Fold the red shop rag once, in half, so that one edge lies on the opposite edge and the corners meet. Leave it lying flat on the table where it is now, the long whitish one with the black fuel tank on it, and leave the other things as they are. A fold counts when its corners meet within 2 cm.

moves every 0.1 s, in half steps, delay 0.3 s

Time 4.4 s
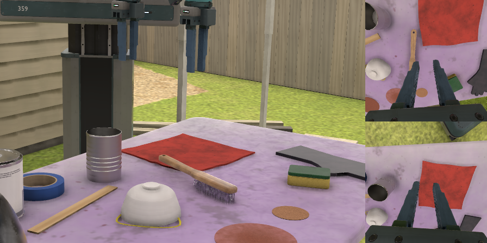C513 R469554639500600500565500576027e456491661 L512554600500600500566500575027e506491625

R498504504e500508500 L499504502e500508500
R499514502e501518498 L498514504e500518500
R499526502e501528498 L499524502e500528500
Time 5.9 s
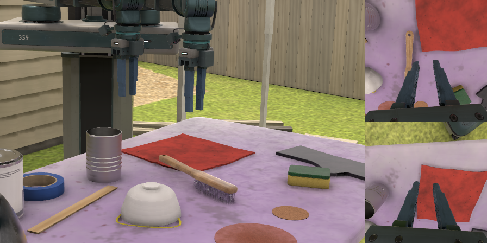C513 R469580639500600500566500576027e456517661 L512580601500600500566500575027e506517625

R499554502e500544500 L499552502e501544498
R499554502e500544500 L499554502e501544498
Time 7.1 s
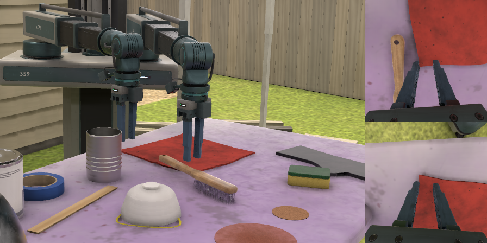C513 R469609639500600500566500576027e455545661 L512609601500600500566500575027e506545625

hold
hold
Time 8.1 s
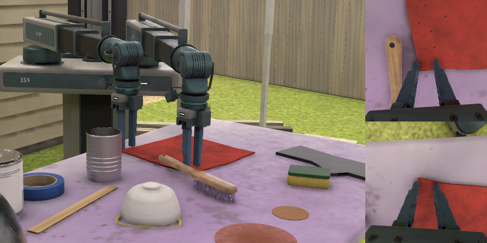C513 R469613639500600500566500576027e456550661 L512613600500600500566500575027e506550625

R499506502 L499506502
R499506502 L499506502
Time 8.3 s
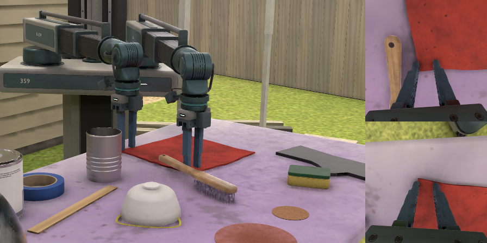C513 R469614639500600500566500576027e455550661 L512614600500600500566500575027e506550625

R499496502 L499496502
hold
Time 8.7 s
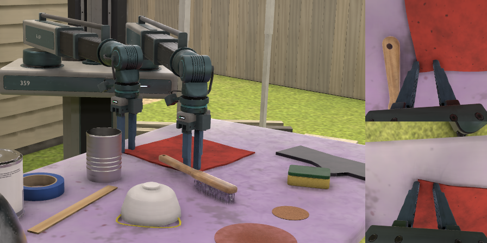C513 R469615639500600500566500576027e455552661 L512615600500600500566500575027e506552625

hold
R499498502500500500490 L499498502500500500490
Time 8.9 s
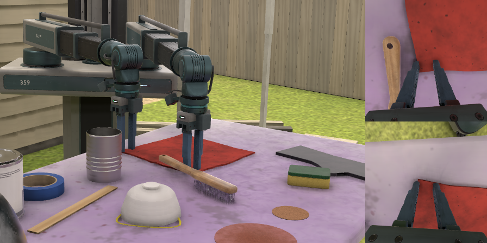C513 R469615639500600500566500576027e455552661 L512615600500600500566500575027e506552625

R499498502500500500490
R500498504500500500490 L500496504500500500490
R502498505 L502496505500500500490
R504498506500500500492 L504498506500500500492
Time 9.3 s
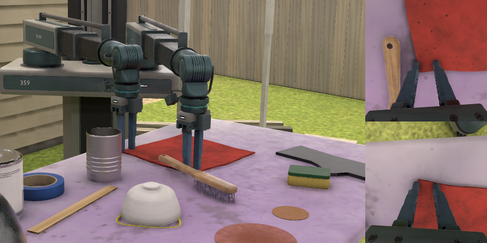C513 R469615639500600500566500576027e455552661 L512615601500600500566500575023e506552625

R505498507500500500492 L504498506500500500494
R505498507500500500495 L505496509
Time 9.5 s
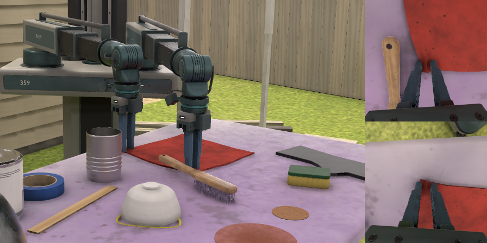C513 R469615640500600500566500576017e455552661 L512615601500600500566500575013e506552625

R504498506
L505498504
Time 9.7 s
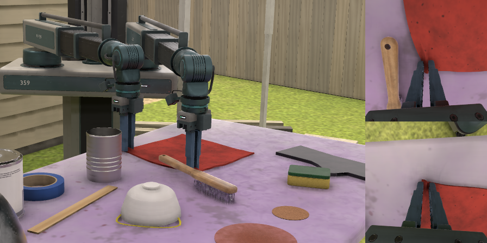C513 R470615640500600500566500575007e456552662 L513615601500600500566500575006e506552626

R501498503
hold
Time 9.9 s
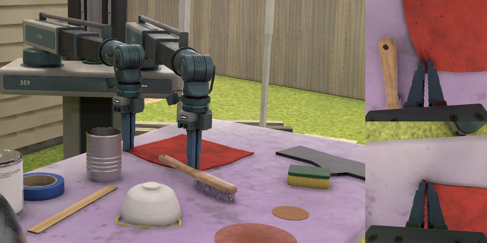C513 R470615641500600500566500575005e456552662 L513615602500600500566500575006e507552626

hold
R503496504493500496500 L504496502493500505500
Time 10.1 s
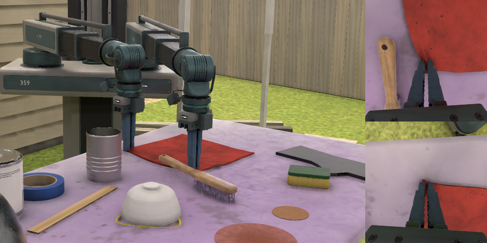C513 R470615641500600500566500575005e456552662 L514615602500600500566500575006e507552626

R503496504485500490500 L504496502486500511500
R503494504480498486500 L504492502481500515500
R501490503477498484500 L502488501478500518500
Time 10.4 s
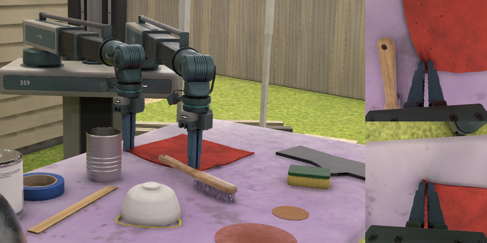C513 R470615641500600500566500575005e456552663 L514615602500600500566501575006e508552627

R503486504473500482500 L504484502477500520500
R504480506473500482500 L504480506476500522500
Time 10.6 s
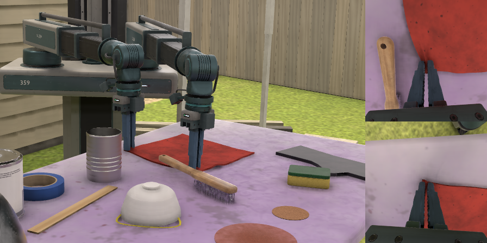C513 R471615641505600493566502575005e453552668 L514615602495600493566509575005e511552631

R507476508475500483500 L505476509476500522500
R510474512475500483500 L507472512477500520500
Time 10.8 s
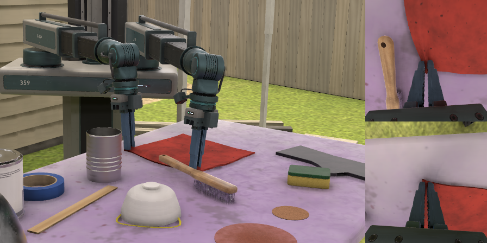C513 R471614641511598484565505575004e449552674 L514614602487598485565519574005e515552637

R514470518475500483500 L512468517477500520500
R518468522475500483500 L518466522477500520500
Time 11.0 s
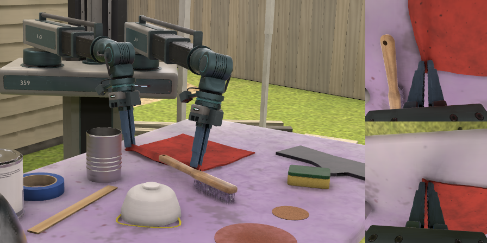C513 R471612642516596477566507575004e448552677 L515612602481596479563528572005e517552639

R525466530477500484500 L524466532478498518500
R530468535478500485500 L530468539481500515500
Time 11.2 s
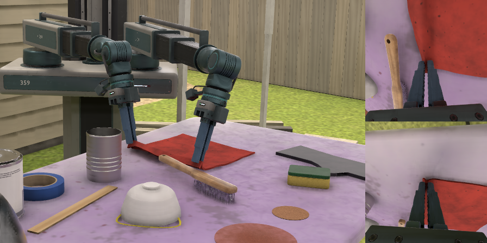C513 R473610643522592468566510574004e445552684 L516610604474592471561539569005e522552645

R532472538483500489500 L533472543485500513500
R534478539487500491500 L533478541488500510500
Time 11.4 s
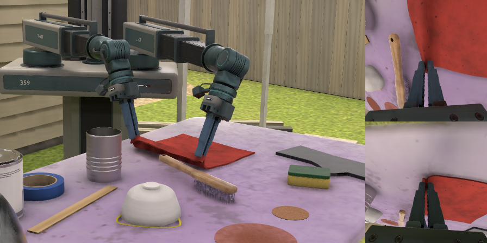C513 R476606646529586458567513573004e443552694 L518606607466586461556552565005e529552656

R536484540492500494500 L533484543493500505500
R535488542495500496500 L533490543496500505500
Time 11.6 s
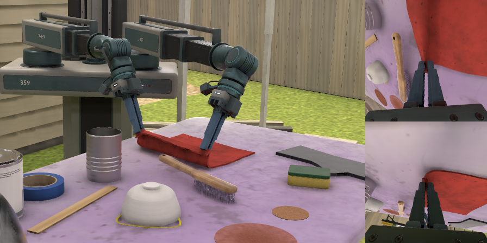C513 R479603650533581452568515572004e443552701 L522603611462581456553559561005e534552662

R537494543 L534494544
R537496543 L536498544500500500500
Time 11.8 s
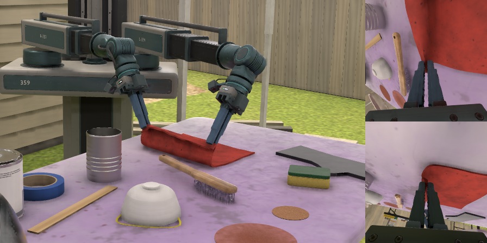C513 R483601654535578448568516571004e445552706 L525601616459578453551563559005e538552668

R537500543502500501500 L536502544502500496500
R534506544505500503500 L536504544504500495500
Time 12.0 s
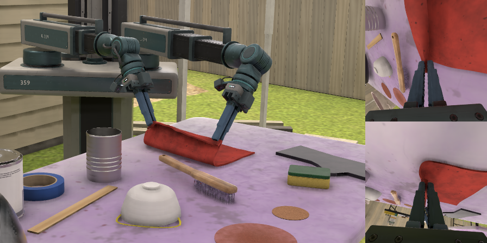C513 R486601657536577447569516571004e446552708 L528601619458577452551564558005e540552670

R536510544508500506500 L538508541507500495500
R534514544510500507500 L536512536508500493500
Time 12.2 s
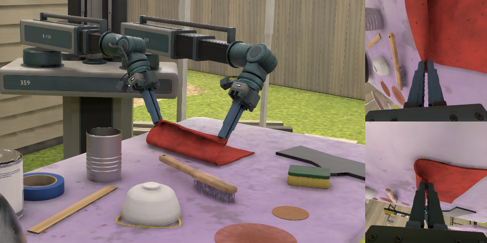C513 R490600662536577447569516571004e450552712 L532601624458577452550564558005e543552674

R526514537511498505500 L528512529509500491500
R516510526509498504500 L520510523508500493500
